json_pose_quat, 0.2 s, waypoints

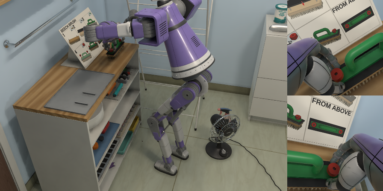R 530 -127 68, 2 16 -99, 99 -11 0, 32, tips 14 24 124, 24 71 125, 6 71 125, -10 41 63. L 486 30 68, 2 -17 -98, -99 -16 0, 30, tips 16 -25 124, 24 -70 125, 6 -69 124, -10 -41 62. Base. Camera -819 1501 1081, 47 -66 -59, -83 -56 -3
{"right": {"position": [0.530, -0.127, 0.068], "rotation": [0.055, -0.744, -0.664, -0.060], "gripper": 0.032, "thumb": [0.014, 0.024, 0.124], "index": [0.024, 0.071, 0.125], "middle": [0.006, 0.071, 0.125], "ring": [-0.010, 0.041, 0.063]}, "left": {"position": [0.486, 0.030, 0.068], "rotation": [0.059, 0.758, -0.646, 0.066], "gripper": 0.030, "thumb": [0.016, -0.025, 0.124], "index": [0.024, -0.070, 0.125], "middle": [0.006, -0.069, 0.124], "ring": [-0.010, -0.041, 0.062]}, "base": [0.000, 0.000, 0.000]}

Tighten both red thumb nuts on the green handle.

{"right": {"position": [0.531, -0.128, 0.068], "rotation": [0.072, -0.574, -0.814, -0.049], "gripper": 0.036, "thumb": [0.015, 0.022, 0.124], "index": [0.024, 0.072, 0.125], "middle": [0.006, 0.074, 0.125], "ring": [-0.010, 0.040, 0.066]}, "left": {"position": [0.487, 0.029, 0.068], "rotation": [0.038, 0.886, -0.457, 0.076], "gripper": 0.032, "thumb": [0.016, -0.023, 0.124], "index": [0.024, -0.071, 0.125], "middle": [0.006, -0.071, 0.124], "ring": [-0.010, -0.041, 0.063]}}
